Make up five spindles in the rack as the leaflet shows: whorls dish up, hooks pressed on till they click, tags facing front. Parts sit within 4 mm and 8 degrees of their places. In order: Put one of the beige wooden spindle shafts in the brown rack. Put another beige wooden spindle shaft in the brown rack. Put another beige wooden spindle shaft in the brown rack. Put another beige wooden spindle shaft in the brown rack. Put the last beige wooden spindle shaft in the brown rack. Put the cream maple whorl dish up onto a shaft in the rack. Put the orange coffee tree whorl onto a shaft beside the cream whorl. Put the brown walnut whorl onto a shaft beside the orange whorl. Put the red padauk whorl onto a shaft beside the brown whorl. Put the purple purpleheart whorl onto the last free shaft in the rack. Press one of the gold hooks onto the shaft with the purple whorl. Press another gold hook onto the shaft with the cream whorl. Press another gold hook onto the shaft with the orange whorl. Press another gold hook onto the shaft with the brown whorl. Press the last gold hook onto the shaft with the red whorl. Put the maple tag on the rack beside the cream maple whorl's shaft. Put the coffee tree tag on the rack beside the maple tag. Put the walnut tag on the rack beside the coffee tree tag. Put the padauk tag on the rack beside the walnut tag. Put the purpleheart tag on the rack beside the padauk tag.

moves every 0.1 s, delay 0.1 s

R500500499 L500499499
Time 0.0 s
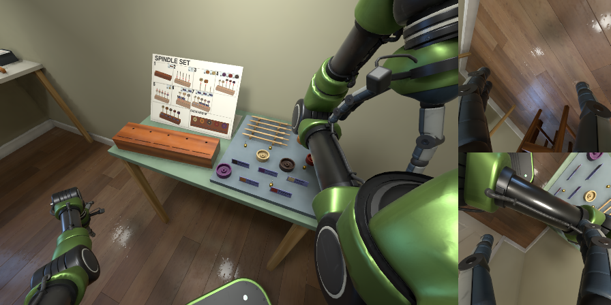C546 R562551305500600500463501593126t500425646i512574647m488574647e561575352 L337711340468588536529545415126t500575645i512426647m488426647e402631270 E478547

L499500497
L496504488500498500500
L490512471500495499500
L485521450501491498500
L482530428501487497500
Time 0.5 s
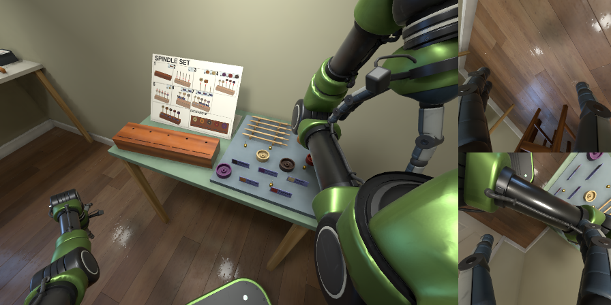C546 R562551305500600499463501593126t500425646i512574647m488574647e561575352 L335712337468588535531545416126t500575645i512426647m488426647e402632268 E478547

L482536410501484497500
L487540395501481496500
L495541387502479496500
R501499499 L506540383502478496500
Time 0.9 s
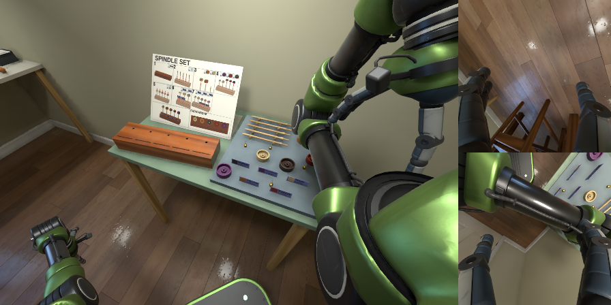C546 R562551305500600499463501593126t500425646i512574647m488574647e561575352 L329724309466589530546544423126t500575645i512426647m488426647e404642253 E478547

L516536386502478497500
L525531395502478497500
L531525408502480497500
L533519424501482497500
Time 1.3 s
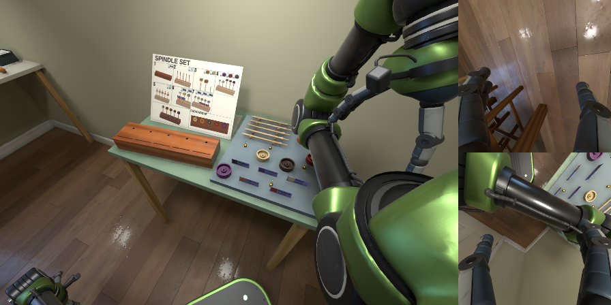C546 R562551305500600499463501593126t500425646i512574647m488574647e561575352 L332737270463590524566543439126t500575645i512426647m488426647e415652233 E478547

L530513441501486498500
L523508459500490499500
R500500499 L514505476500494499500
L507502490
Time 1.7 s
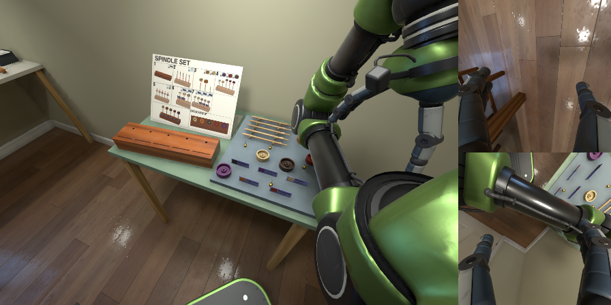C546 R562551305500600499463501593126t500425646i512574647m488574647e561575352 L341742247462591519578542453126t500575645i512426647m488426647e428656224 E478547

hold
hold
hold
B501501499
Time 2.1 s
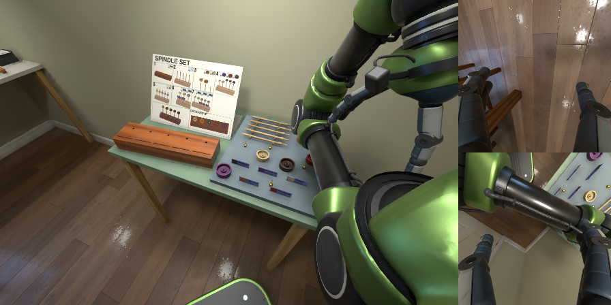C546 R562551305500600499463501593126t500425646i512574647m488574647e560575352 L343743245462591517579542455126t500575645i512426647m488426647e430657223 E478547

B504505495
B508511487
B514519479
B520526471
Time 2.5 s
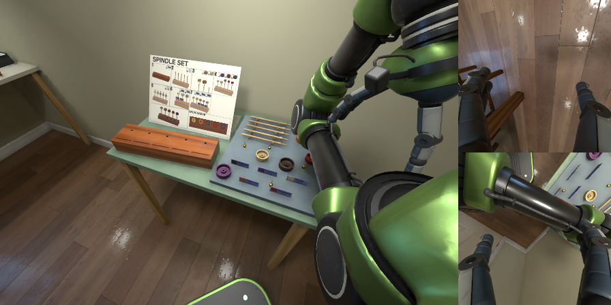C547 R559554308500600499464500593126t500425646i512574647m488574647e557578355 L340745248462591518579542455126t500575645i512426647m488426647e427659225 E478547

B526532464
B530537457
B534542451
L500500499 B538547446
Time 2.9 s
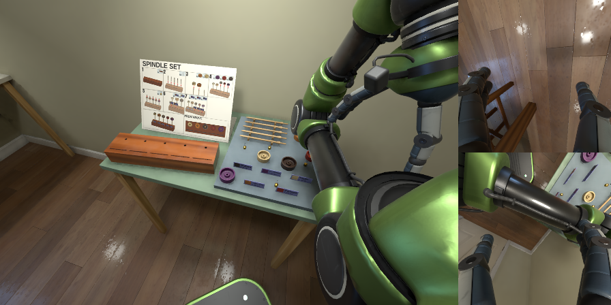C547 R562553307500600499464501593126t500425646i512574647m488574647e561577354 L343744248462591518579542454126t500575645i512426647m488426647e432658224 E478547

B542551442
B544554438
B546555435
B548557433
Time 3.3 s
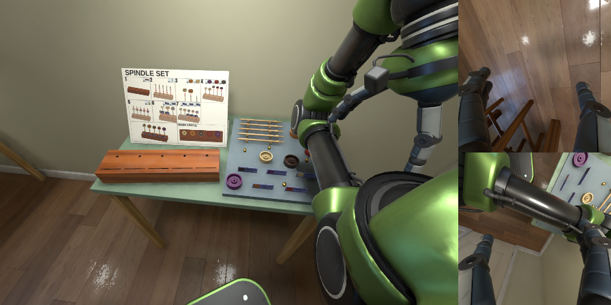C547 R559554306500600499464501593126t500425646i512574647m488574647e558578354 L340746247462591518579541454126t500575645i512426647m488426647e430659222 E478547

B549557432
B548557432
B547556434
B545555437
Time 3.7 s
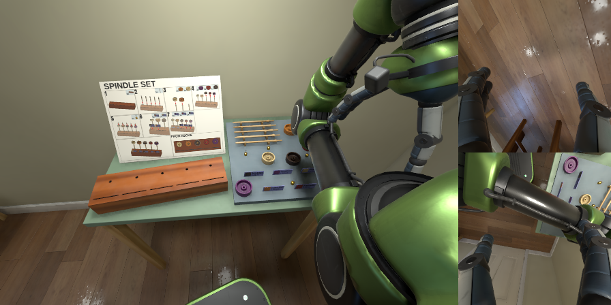C547 R561551306500600499464501593126t500425646i512574647m488574647e561576354 L342743248462591518579541454126t500575645i512426647m488426647e432657223 E478547

B543552440
B540549444
B537545448
B532540454
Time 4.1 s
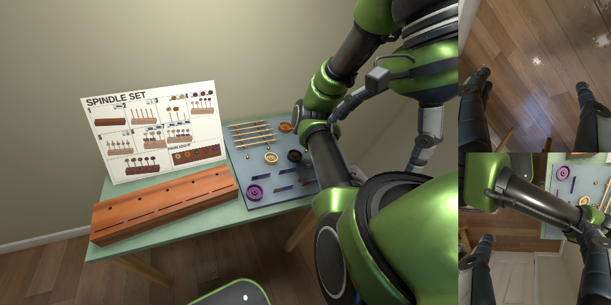C547 R559550310500600500463501593126t500425646i512574647m488574647e558575357 L340743250462591517579541455126t500575645i512426647m488426647e430656226 E478547

B527534461
B522528468
B517521475
B512515483
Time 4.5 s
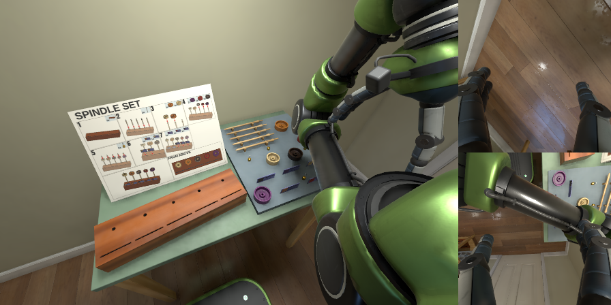C548 R559553306500600500462501593126t500425646i512574647m488574647e558577353 L341745243462591517580541456126t500575645i512426647m488426647e429659221 E478547

B506508491
hold
hold
hold
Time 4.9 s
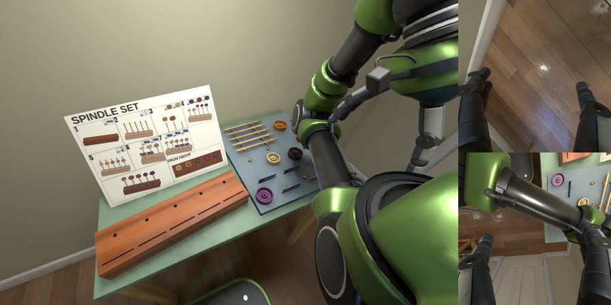C547 R557555311500600499463501593126t500425646i512574647m488574647e556579358 L339747248462591517580541456126t500575645i512426647m488426647e426660227 E478547

hold
hold
hold
hold
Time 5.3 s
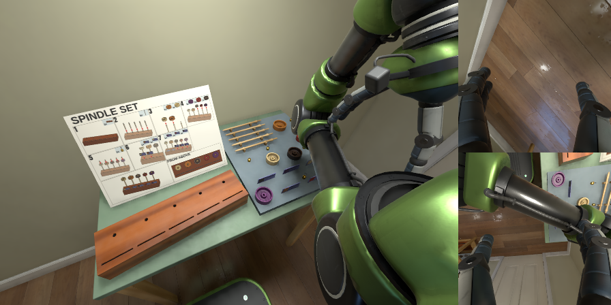C548 R563553308500600499461501592126t500425646i512574647m488574647e560578355 L346745242462591516580541457126t500575645i512426647m488426647e433659222 E478547

hold
E509501
E530504
E551506
E558507
E543505
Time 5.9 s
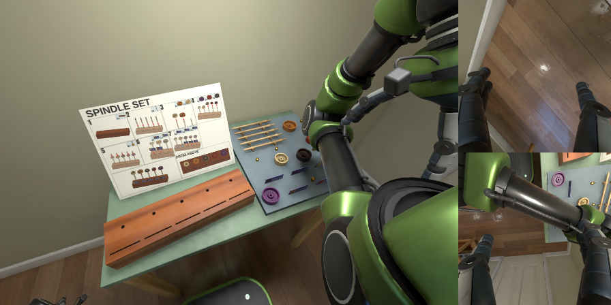C547 R561555307500600499468501595126t500425646i512574647m488574647e562579354 L340747257463591519577542451126t500575645i512426647m488426647e425660232 E483548

hold
hold
hold
hold
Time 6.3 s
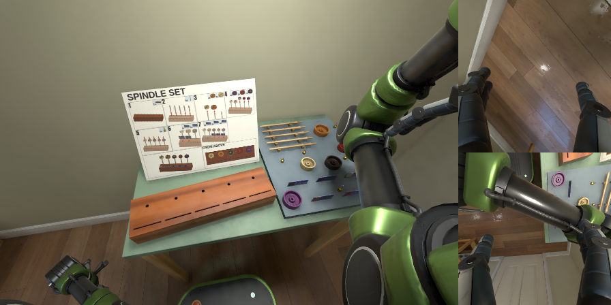C549 R577554291500600499484501599126t500425646i512574647m488574647e585579338 L350746278467591525568542439126t500575645i512426647m488426647e430660239 E491549

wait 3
R500498499 L500498500
R500494499e499495500 L500494500e500494500
R500489499e499490500 L500489500e500488500
R500483499e499484500 L500483499e499482500
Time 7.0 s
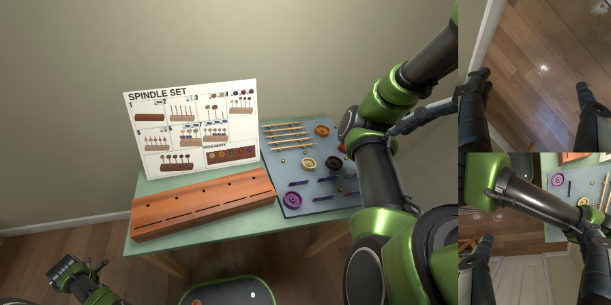C549 R577554291500600499484501599126t500425646i512574647m488574647e586579337 L350745279467591525567542439126t500575645i512426647m488426647e430660239 E491549

R500479499e499480500 L500479499e499478500
R500474499e499475500 L500474499e500475500
R500470499e499471501 L500470500e501474500
R500467498e500468501 L500467500e502474499
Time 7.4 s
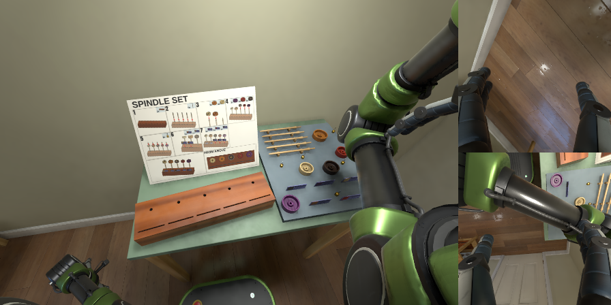C549 R579552292500600499485501599126t500425646i512574647m488574647e588578338 L352744282467591525567542438126t500575645i512426647m488426647e432659241 E491549

R500469498e500470501 L500469500e501474500
R500472498e499473500 L500472499e500474500
R500474499e499476500 L500474499e499474500
R500474499e499475500 L500474499e500474500
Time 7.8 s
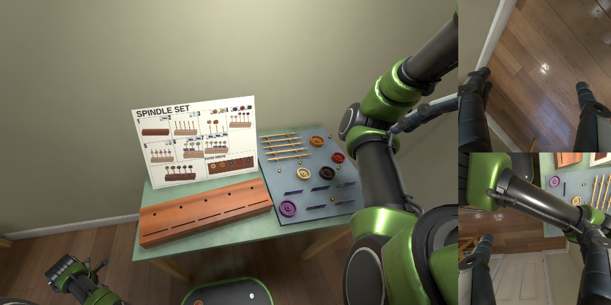C549 R578550290500600499485501599126t500425646i512574647m488574647e587576336 L351742279467591525567542439126t500575645i512426647m488426647e432659238 E491549

R500473499e499474500 L500473500e500474500
R501474499e499475500 L500474500e500474500
R501475499e499476500 L500475500e499474501
R500474499e499475500 L500474500e500474500
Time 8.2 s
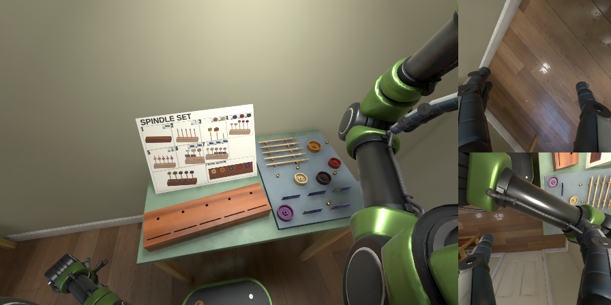C549 R579553295500600499484501599126t500425646i512574647m488574647e587578341 L352745283467591525567542439126t500575645i512426647m488426647e432662243 E491549

R500474499e499475500 L500474499e500474500
R500474498e499475500 L500474499e500474500
R500475498e499476500 L500475499e499474500
R500474498e499475500 L500473500e500474500
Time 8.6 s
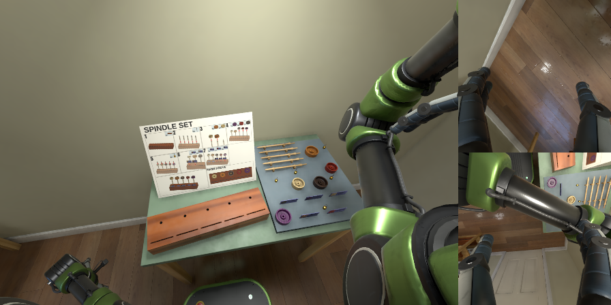C549 R577548291500600499486501599126t500425646i512574647m488574647e586573337 L350740282467591526567542438126t500575645i512426647m488426647e429657241 E491549

R500474499e499475500 L500473500e500474500
R500474499e499476500 L500474500e500474500
R500474499e499475500 L500474499e500474500
R500475499e499476500 L500475499e499474500
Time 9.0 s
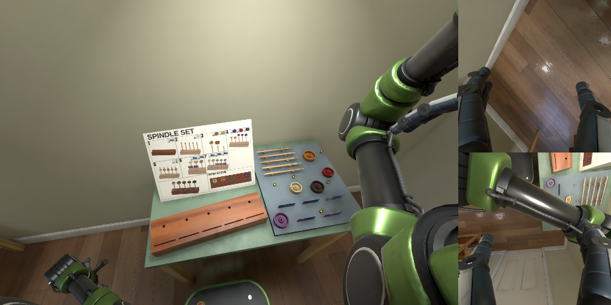C549 R577548294500600499485501599126t500425646i512574647m488574647e586573340 L350740284467591525567542438126t500575645i512426647m488426647e430657243 E491549

R500474499e499475500 L500474499e500474500
R500474499e499475500 L500474499e500474500
R500473498e499475500 L500473500e500474500
R500474498e499475500 L500474500e499474500
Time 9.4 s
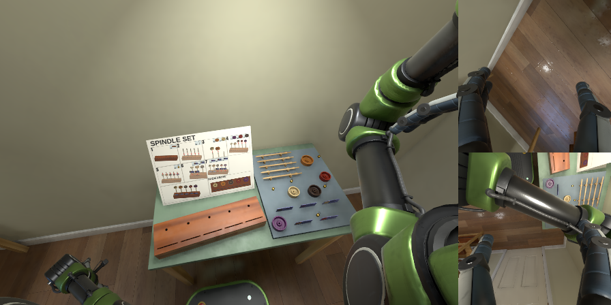C549 R577551291500600499485501599126t500425646i512574647m488574647e586577337 L350743281467591525567542438126t500575645i512426647m488426647e430660240 E491549

R500474498e499475500 L500474500e499474500
R501474499e499476500 L500474499e499474500
R501474499e499475500 L500474499e500474500
R500475499e499476500 L500475499e500474500
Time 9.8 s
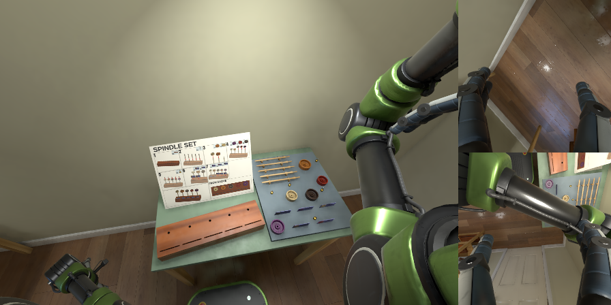C549 R581547293500600499485501599126t500425646i512574647m488574647e589572340 L354739282467591525567542439126t500575645i512426647m488426647e434656242 E491549

R500475498e499476500 L500475499e499474500
R500476498e499477500 L500476499e499474501
R500479498e499480500 L500479499e498474501
R500484499e499486500 L500484499e498478501
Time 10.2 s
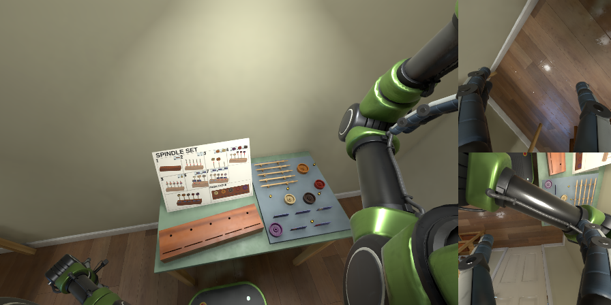C549 R578548292500600499485501599126t500425646i512574647m488574647e587573338 L351740282467591525567542438126t500575645i512426647m488426647e431656241 E491549

R500489499 L500489500
L500494500
hold
hold
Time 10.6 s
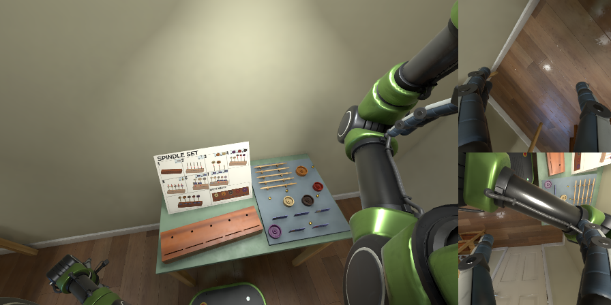C548 R576551294500600499486501599126t500425646i512574647m488574647e585576339 L349743285467591526566541438126t500575645i512426647m488426647e428657244 E491549

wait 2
R500500498
R500501497498501500500
R500501496496502500500
R500502495493503500500
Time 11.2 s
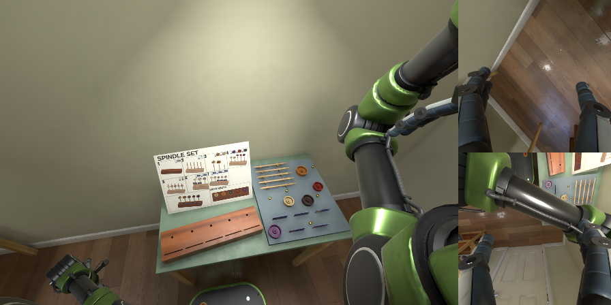C548 R576551293500600498487502599126t500425646i512574647m488574647e585576339 L349743285467591526566542438126t500575645i512426647m488426647e428657244 E491549

R500503494491504499500
R500504492488505499500
R499504491485506498500
R499503489483507498500
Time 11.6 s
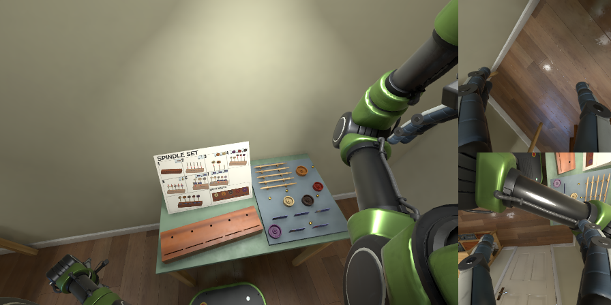C548 R576552291500599487492513599126t500425646i512574647m488574647e584580339 L349743285467591526566541438126t500575645i512426647m488426647e428657244 E491549

R499502488480507497500
R499501488477507496500
R499499488474507495500
R499497489472507494500
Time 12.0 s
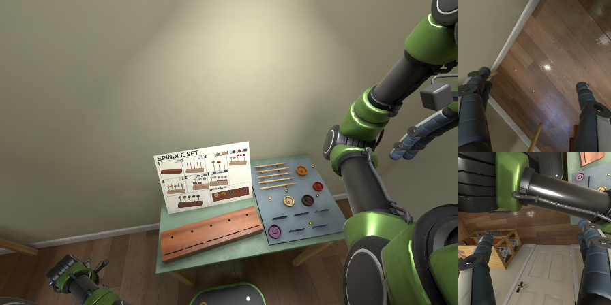C548 R576553287502593463501537593126t500425646i512574647m488574647e580590338 L349743285467591526566542438126t500575645i512426647m488426647e428657244 E491549

R499494490470506493500
R499491491467505491500
R500487494465503490500
R500484499462501488500
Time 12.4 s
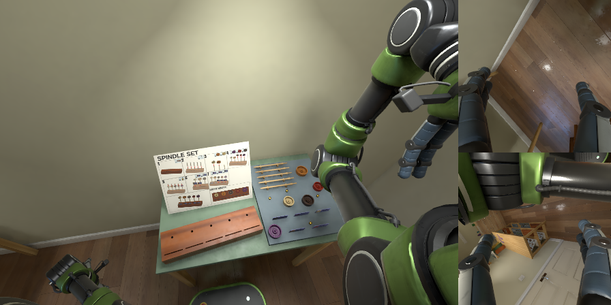C548 R575550283506573432511567573126t500425646i512574647m488574647e575605334 L349743285467591526566541438126t500575645i512426647m488426647e428657244 E491549

R500481505460499487500
R500480512458496486500
R500479520457494486500
R500480529455491486500
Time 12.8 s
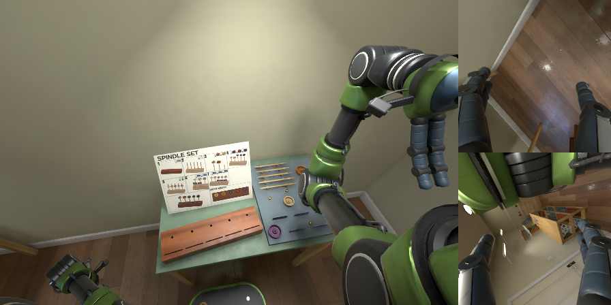C548 R575543285515533407523591535126t500425646i512574647m488574647e568622325 L349743285467591526566541438126t500575645i512426647m488426647e428657244 E491549

R500482539454488486500
R499487549452485487500
R498494558451482488500
R496504567450480490500
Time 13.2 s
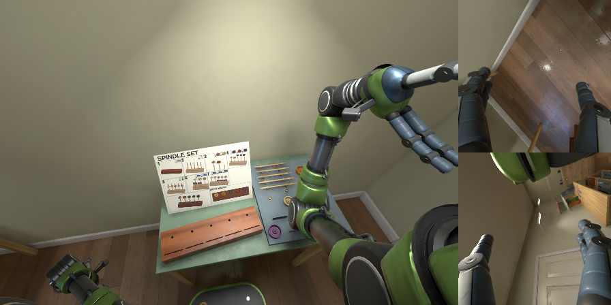C548 R575536300530476408536593488126t500425646i512574647m488574647e560639309 L349743285467591526566541438126t500575645i512426647m488426647e428657244 E491549

R494516574450478492500
R491529579449477494500
R488545581449475496500
R486561580448475499500
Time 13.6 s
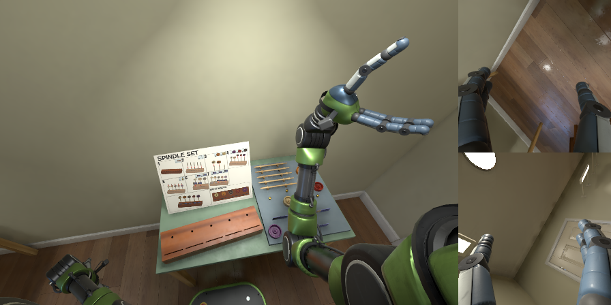C548 R574541327545428448552569449126t500425646i512574647m488574647e554651287 L349743285467591526566541438126t500575645i512426647m488426647e428657244 E491549

R484578576448476502500
R482594568447477504500
R480609557447479506500
R480622544447481508500
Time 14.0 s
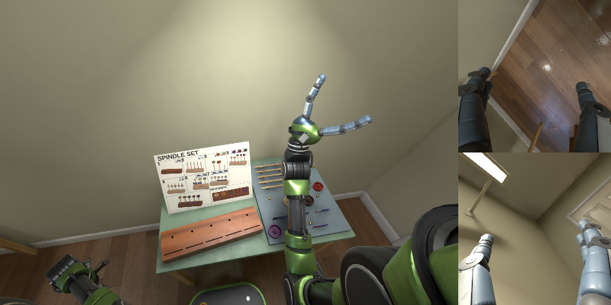C548 R568568354553417513568533435126t500425646i512574647m488574647e551658262 L349743285467591526566541438126t500575645i512426647m488426647e429657244 E491549

R483634529446482512500
R489642516445484519500
R499636505446486528500
R513616499452492538500
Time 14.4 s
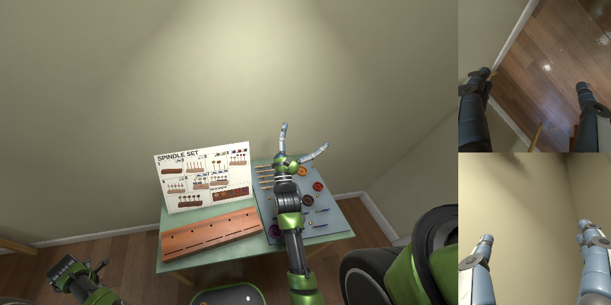C548 R563614366556453568579504438126t500425646i512574647m488574647e552656235 L349743286467591526566541438126t500575645i512426647m488426647e428657244 E491549

R526588497461498546500
R534564495468503551500
R531546492474505553500
R521533488478505552500
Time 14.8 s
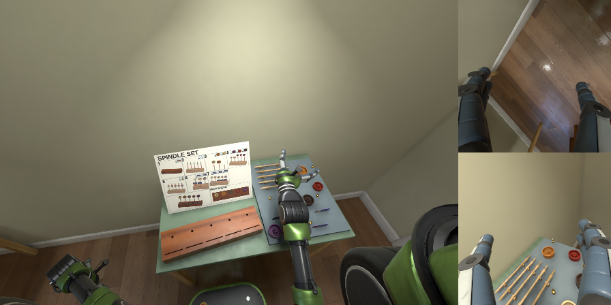C548 R572646366560520577575519437126t500425646i512574647m488574647e551654227 L349743286467591526566541438126t500575645i512426647m488426647e428657245 E491549

R510524484481505550500
R502517481482504546500
R497513481483503540500
R495513483482503532500
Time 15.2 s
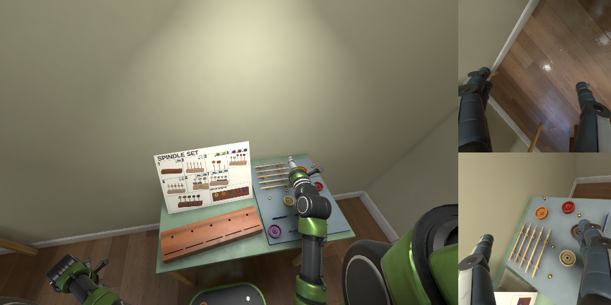C548 R574656361537566565553542427126t500425646i512574647m488574647e547655231 L349743286467591526566541438126t500575645i512426647m488426647e428657244 E491549

R497513485482504525500
R499514486481506520500
R501512486481507517500
R502510485482508515500
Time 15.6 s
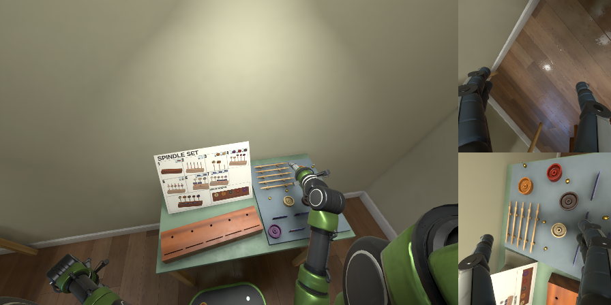C548 R573661355517586548536539416126t500425646i512574647m488574647e546657238 L349743286467591526566541438126t500575645i512426647m488426647e428657244 E491549

R503507485484508514500
R503505485486508512500
R502503487487507510500
R502502488489506508500
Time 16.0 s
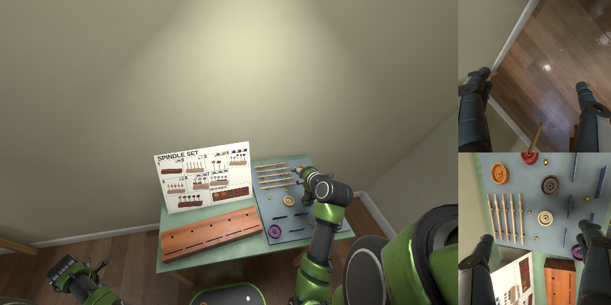C548 R573664350505595530522528407126t500425646i512574647m488574647e548658245 L349743286467591526566541438126t500575645i512426647m488426647e428657244 E491549

R502500490491505507500
R502500492493504505500
R501500494495503504500
R501500496497502502500
